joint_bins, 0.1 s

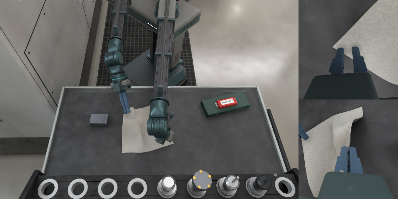R joints -43 156 156 20 -46 7, 651 475 87, 34 65 -68, 55 -72 -42, 2. L joints 39 202 204 -13 -104 -22, 600 684 21, -32 1 -95, 30 -95 -11, 14. Torso joints 570. Camera 971 925 996, -40 -39 -83, -70 71 0

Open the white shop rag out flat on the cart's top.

128 128 128 128 128 128 0 130 128 129 134 127 127 44 128
